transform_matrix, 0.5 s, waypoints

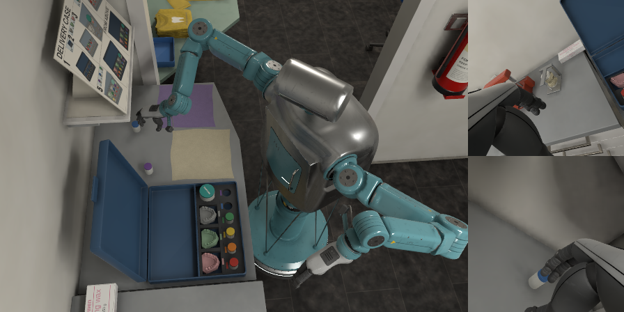R 484 -412 91, 9 -11 -99, 67 -73 14, 50, tips 15 15 124, 21 79 125, 4 79 125. L 329 415 338, 0 0 -100, -100 0 0, 96, tips 15 12 123, 21 -106 124, 4 -106 125. Base. Camera 724 604 1454, -29 -46 -84, -88 48 4
right matrix: 0.741 0.665 0.093 0.484 0.672 -0.732 -0.111 -0.412 -0.005 0.145 -0.989 0.091; gripper: 0.050; thumb: 0.015 0.015 0.124; index: 0.021 0.079 0.125; middle: 0.004 0.079 0.125
left matrix: 0.000 -1.000 0.001 0.329 -1.000 0.000 -0.001 0.415 0.001 -0.001 -1.000 0.338; gripper: 0.096; thumb: 0.015 0.012 0.123; index: 0.021 -0.106 0.124; middle: 0.004 -0.106 0.125
base: 0.000 0.000 0.000

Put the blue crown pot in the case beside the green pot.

right matrix: 0.692 0.715 0.099 0.524 0.722 -0.685 -0.100 -0.481 -0.003 0.140 -0.990 0.065; gripper: 0.049; thumb: 0.015 0.014 0.124
left matrix: 0.000 -1.000 0.000 0.329 -1.000 0.000 0.000 0.416 0.000 0.000 -1.000 0.339
